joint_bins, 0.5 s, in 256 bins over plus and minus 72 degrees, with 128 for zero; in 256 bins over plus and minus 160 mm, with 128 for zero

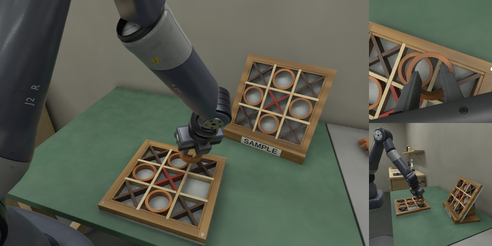R joints 36 42 99 44 39 -107, 475 -180 73, 37 28 -89, 59 -81 -1, 30. Torso joints 525. Base. Camera -3 -307 506, 78 25 -57, 32 -95 2

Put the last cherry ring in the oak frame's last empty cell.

148 130 133 126 138 96 73 128 128 128 128
